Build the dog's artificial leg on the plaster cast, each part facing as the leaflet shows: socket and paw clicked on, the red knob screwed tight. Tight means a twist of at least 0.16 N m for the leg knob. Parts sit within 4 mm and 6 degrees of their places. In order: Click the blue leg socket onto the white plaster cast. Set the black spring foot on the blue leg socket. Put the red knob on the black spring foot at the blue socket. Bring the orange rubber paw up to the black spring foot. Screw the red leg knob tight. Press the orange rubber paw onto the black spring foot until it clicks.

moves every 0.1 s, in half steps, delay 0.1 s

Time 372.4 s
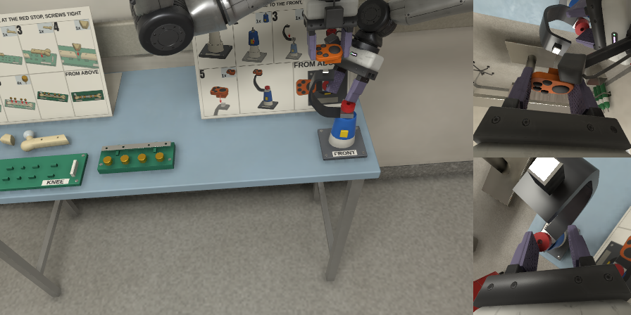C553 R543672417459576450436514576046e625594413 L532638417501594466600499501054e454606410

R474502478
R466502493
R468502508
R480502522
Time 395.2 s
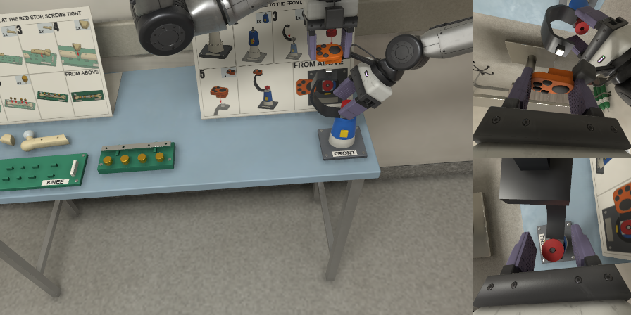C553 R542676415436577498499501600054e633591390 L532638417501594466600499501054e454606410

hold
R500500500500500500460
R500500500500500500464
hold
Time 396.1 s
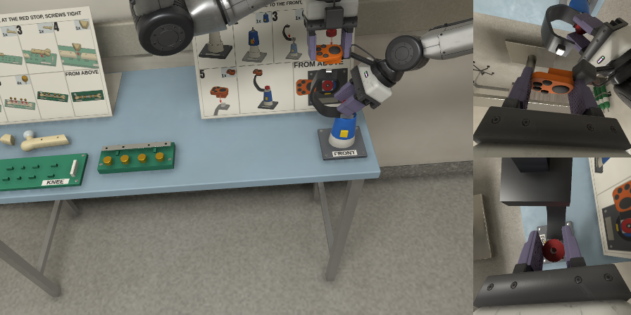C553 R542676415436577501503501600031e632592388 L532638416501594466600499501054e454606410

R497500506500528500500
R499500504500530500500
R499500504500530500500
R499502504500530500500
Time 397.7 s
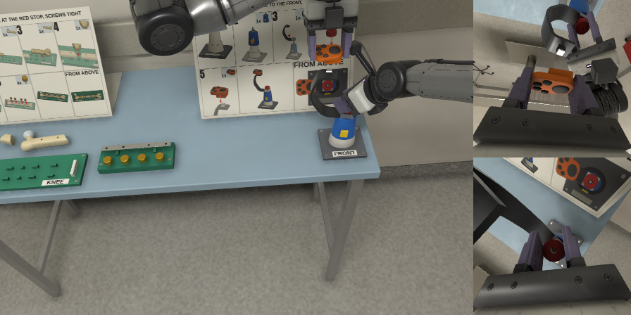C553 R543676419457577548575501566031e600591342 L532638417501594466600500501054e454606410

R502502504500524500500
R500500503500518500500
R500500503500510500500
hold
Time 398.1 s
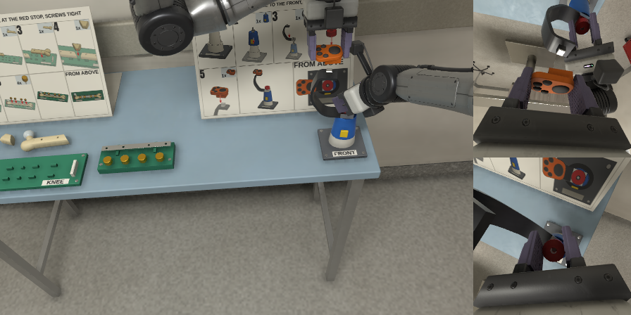C553 R544676420466577554585501552031e588589337 L532638417501594466600500501054e454606410

hold
R499502501500506500500
R499502501500512500500
R500502503500520500500
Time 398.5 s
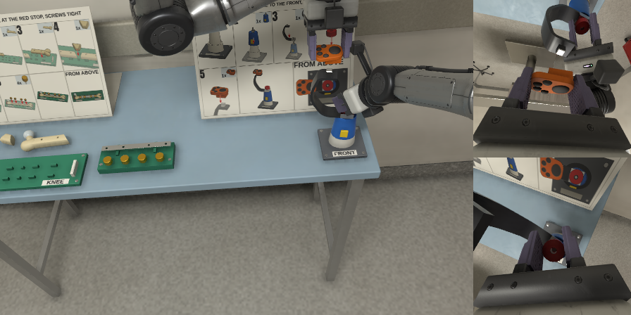C553 R544676420468577555587501550031e586589336 L532638417501594466600499501054e454606410

R501502501500526500500
R500502503500524500500
R500502503500518500500
R499500501
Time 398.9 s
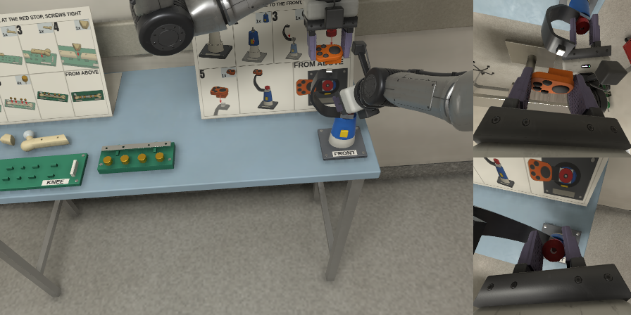C553 R545676421476577559593501536031e574587333 L532638417501594466600500501054e454606410

hold
hold
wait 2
R499500501500502500515
hold
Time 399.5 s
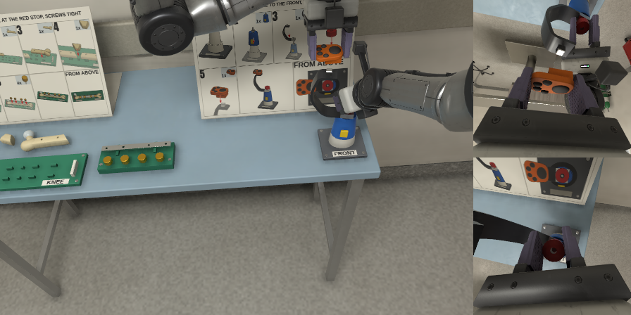C553 R545676421479577560595501533031e571586333 L532638417501594466600499501054e454606410

hold
hold
hold
hold
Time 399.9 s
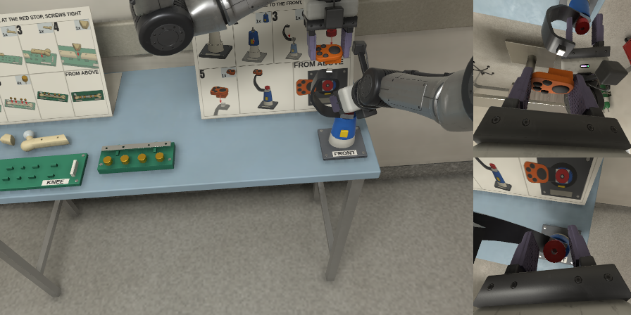C553 R545676421479577560595501532046e571586333 L532638417501594466600500501054e454606410

R499498499500484500508
R496498499500466500500
R496500499500442500500
R490500496500424500500
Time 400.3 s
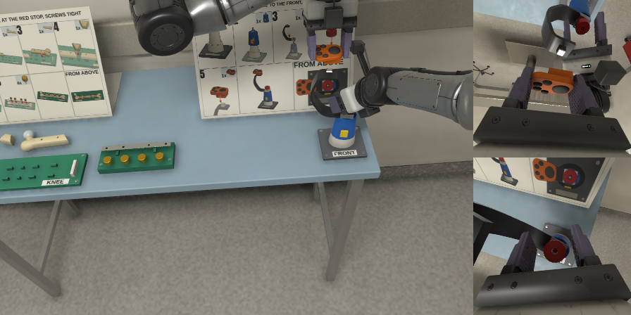C553 R544676421470577556589501546054e579588334 L532638417501594466600499501054e454606410

R493500493500412500500e701526621
R494500489499408501500e686516659
R495500487499408501500
R499502486500412500460
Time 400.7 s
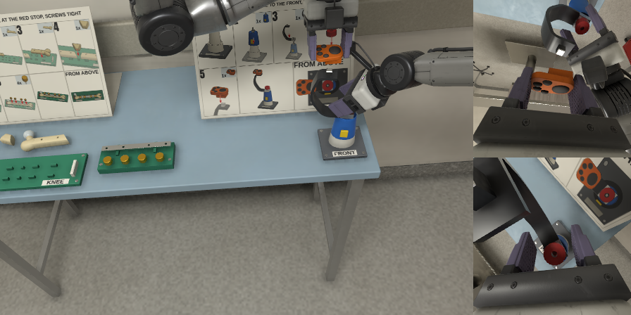C553 R541676418443577529546501589054e615593356 L532638417501594466600499501054e454606410

R504502487500426500460
R507502490497446500460
R504500493497468500500
R500500497500486500460
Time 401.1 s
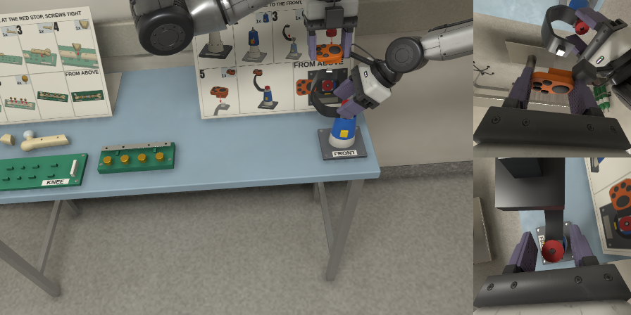C553 R542676415436577501502501600046e632592388 L532638417501594466600500501054e454606410

R500500497500496500460
hold
hold
hold
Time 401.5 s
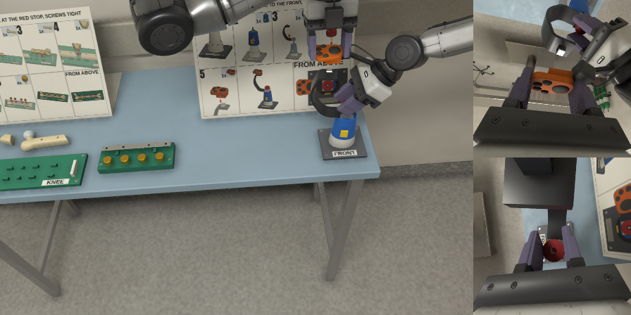C553 R542676415436577498499501600030e633591392 L532638416501594466600500501054e454606410

R500500503500506500500
R500500503500514500500
R500500506500522500500
R500500506500526500500
R500500506500530500500
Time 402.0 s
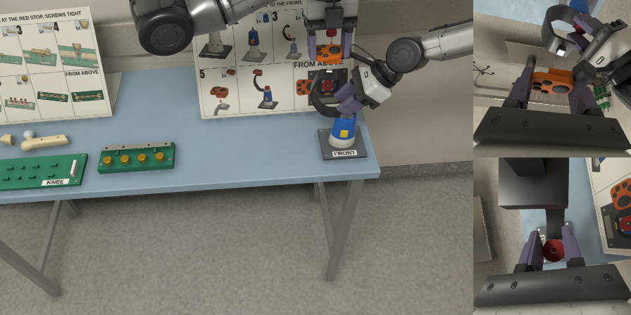C553 R542676415436577503507501600030e632592387 L532638417501594466600499501054e454606410

R500500506500530500500
R500500506500524500500
R499502504500516500500
R500502503500512500500
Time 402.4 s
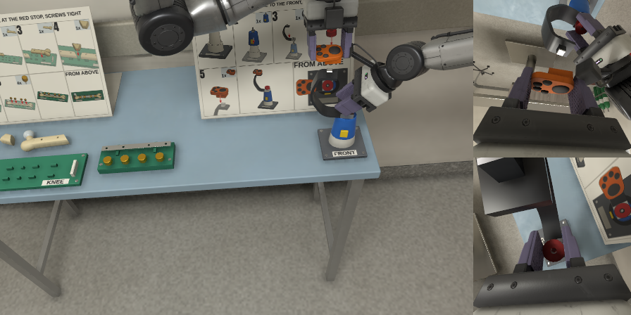C553 R542676416438577515525501597030e629592376 L532638416501594466600500501054e454606410

R500502503500512500500
R500502503500512500500
R500502503500510500500
R500502503500510500500
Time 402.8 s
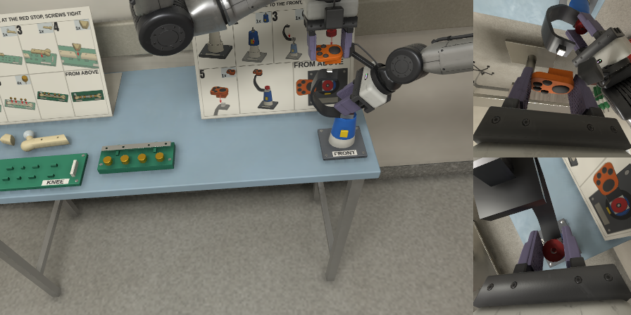C553 R542676417440577520532501595030e627593371 L532638416501594466600499501054e454606410

R500502503500510500500
R500502503500510500500
R499502501500510500500
R499500501500510500500
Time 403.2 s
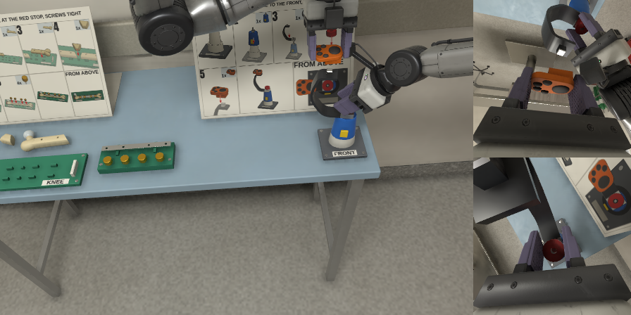C553 R542676417441577524539501592030e624593367 L532638417501594466600500501054e454606410

R499502501500510500500
R500502503500516500500
R500502506499524501500
R500502506500530500500
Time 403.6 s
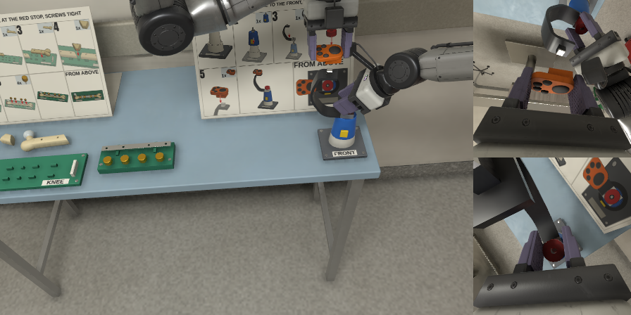C553 R542676418443577529547501588030e621593362 L532638417501594466600499501054e454606410

R502502504500530500500
R502502504500530500500
R502502504499530501500
R499500501500494500500
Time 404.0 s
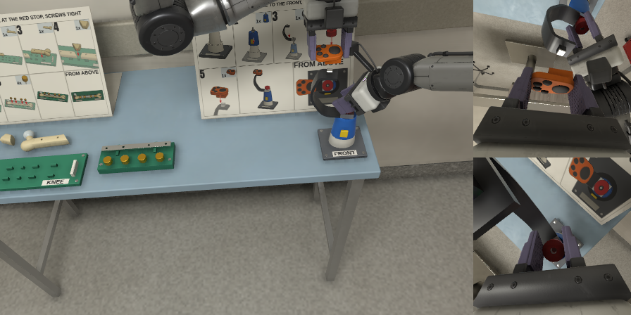C553 R543676419450577539563501578031e611592351 L532638417501594466600499501054e454606410

hold
hold
hold
hold
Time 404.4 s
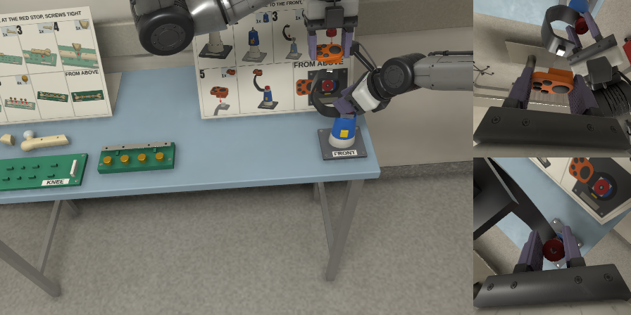C553 R543676418449577538561501579031e613592352 L532638417501594466600500501054e454606410

R500498500
R499496501
R499494501501492501500
R499498499501486501500
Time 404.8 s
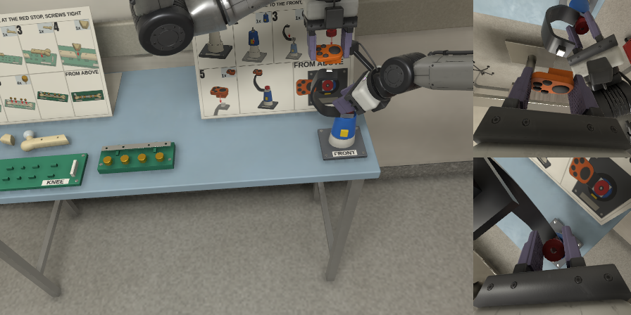C553 R543676418449577538560501580031e613592352 L532638417501594466600500501054e454606410

R500498500500482500500
R499498499500482500500
R499498499500480500500
R499500499501482501500
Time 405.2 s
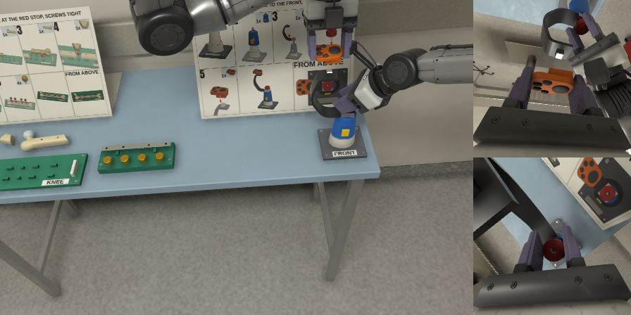C553 R542675418445577531550501587031e619593358 L532638417501594466600500501054e454606410

hold
R500500500500496500500
hold
hold
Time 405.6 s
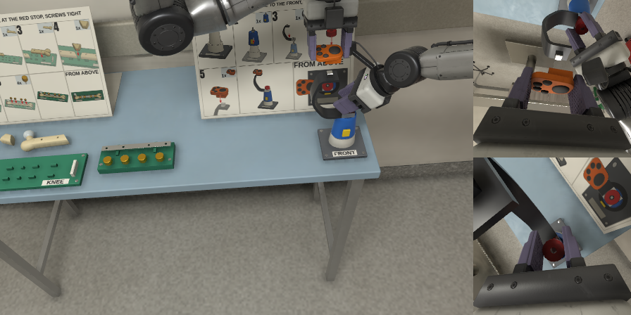C553 R542676418443577527544501590031e622593364 L532638416501594466600500501054e454606410

hold
R500502500
R500504500
R500506500
R500508500
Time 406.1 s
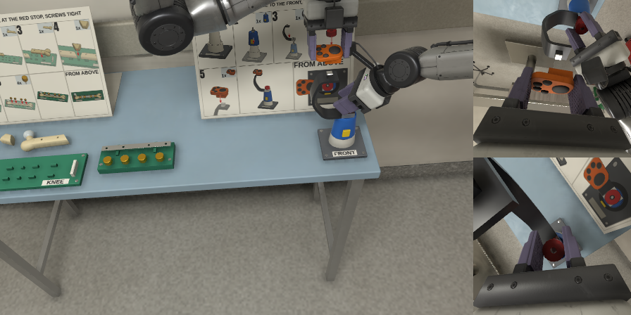C553 R542676418443577527544501590031e622593364 L532638417501594466600499501054e454606410

R499508501
R500510503
hold
hold
R499506501
R499502501
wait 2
R499500501500500500515
hold
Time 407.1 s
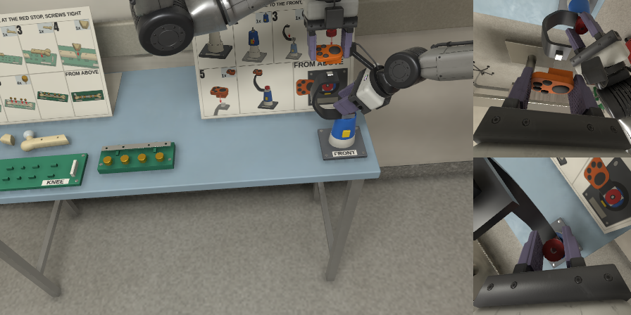C553 R542676417443577527544501590031e622593364 L532638417501594466600499501054e454606410

hold
hold
hold
hold
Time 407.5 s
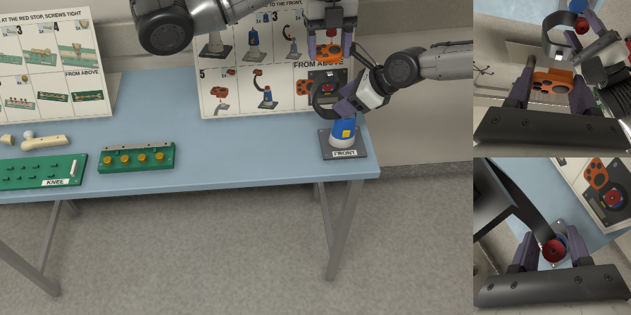C553 R542676418443577527544501590046e622593364 L532638417501594466600500501054e454606410

hold
R506494497 L500510500
R511486494 L501520499500498500500
R521472489 L501532496
R529460486500500500524 L500538497
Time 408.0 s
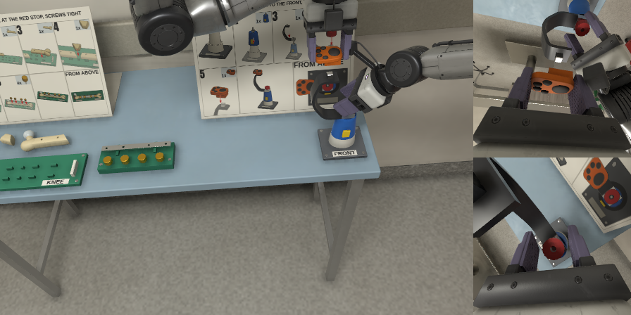C553 R543675417443577527544501590046e624592363 L532640417501594466600500501054e454606409

R540444483 L500534497
R546434480 L500524500
R545430479 L501514501
R539434479 L502508504
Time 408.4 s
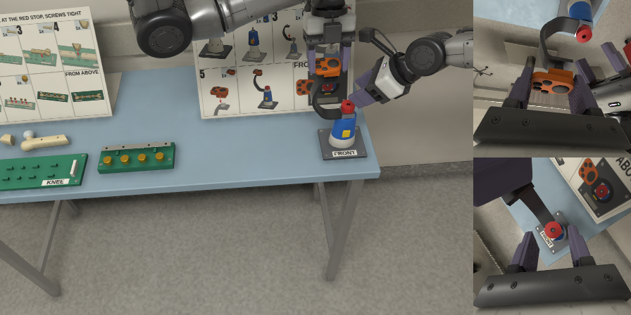C553 R551664414443577527544501590046e633584359 L532647416501594466600500501054e454606408

R528446485 L500504503
R519464491 L497502500
R508484497 L496502499
L498502496
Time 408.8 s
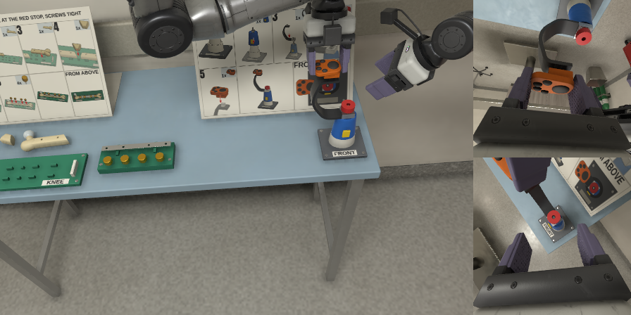C553 R557653410443578527544501590070e641575355 L532648416501594466600499501054e454606408

R500500500
L504502498
L503504500
L500506503
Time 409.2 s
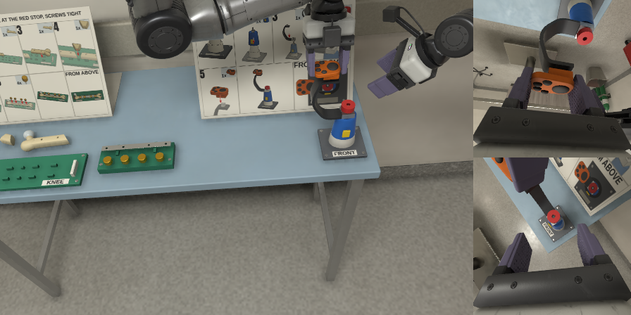C553 R558652410443577527544501590070e641575355 L532648416501594466600500501054e454606408

L497508503
L499510501
L500508500
L500508500
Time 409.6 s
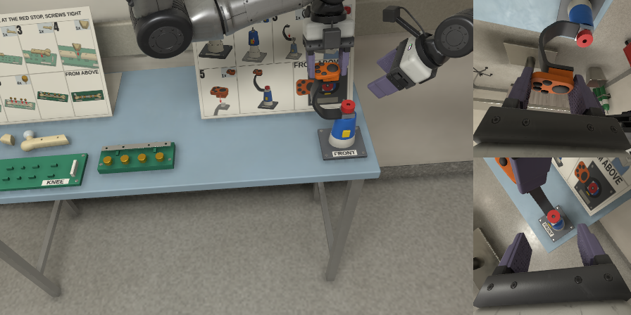C553 R558652410443577527544501590070e641575355 L532650416501594466600500501054e454606408

R500500500
L501506501501498499500
hold
hold
L501502501501500499519
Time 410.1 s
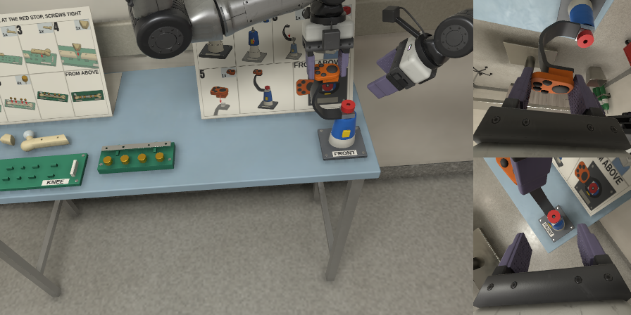C553 R557652410443577527544501590070e641575355 L532650416501594466600499502054e454606408

L501500501
hold
hold
hold
hold
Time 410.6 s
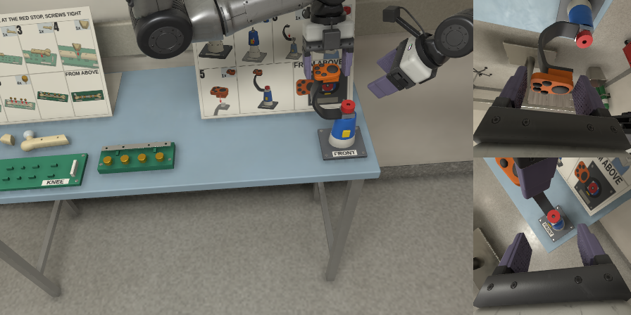C553 R558652410443577527544501590070e641575355 L532650416501594466600499502073e454606408

hold
L500492500
L500482500
L497468497
L490456493500500500520
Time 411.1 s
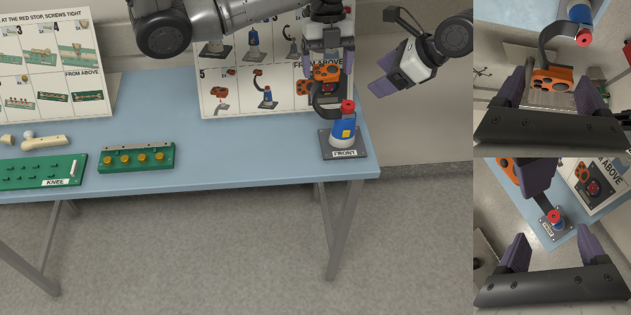C553 R558652410443577527544501590070e641575355 L532649416502594466600499502073e453606408

L474446484
L458442475
L446450467e450494486
L443460464e442490498
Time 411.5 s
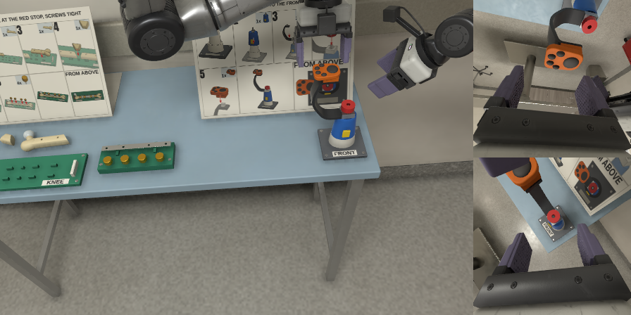C553 R558652410443577527544501590070e641575355 L527638413502594467600498502082e449606406

L454472471e448486515
L468480481e463486525
L486490492e482492519
L494498497499500501500e495498509
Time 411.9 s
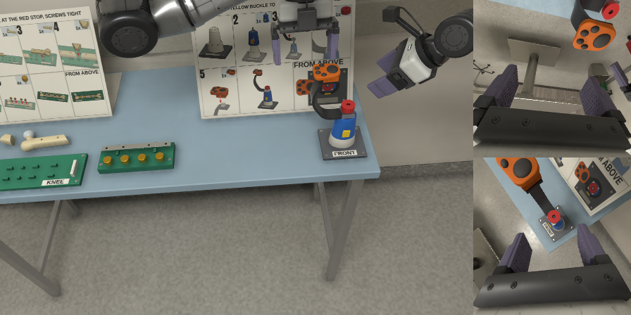C553 R557652410443577527544501590070e641575355 L518632407502594467600498502093e439603408

hold
hold
hold
hold
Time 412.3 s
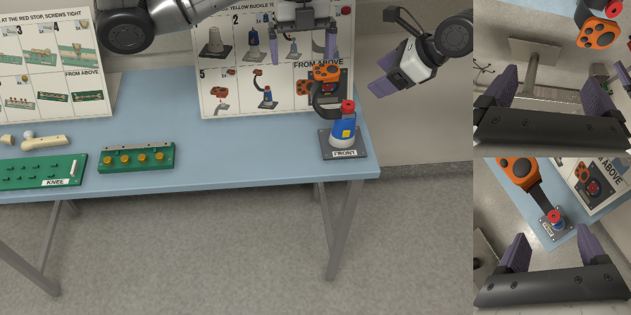C553 R558652410443577527544501590070e641575355 L517631407501594466600499502093e438603409

hold
hold
hold
hold
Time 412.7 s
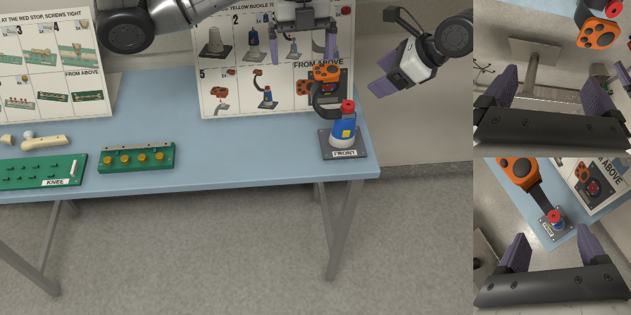C553 R558652410443577527544501590070e641575355 L517631407501594466600499502093e438603409

hold
hold
hold
hold
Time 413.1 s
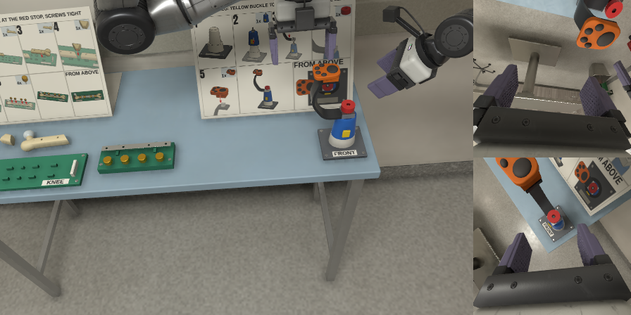C553 R558652410443577527544501590070e641575355 L517631407501594466600499502093e438603409

done
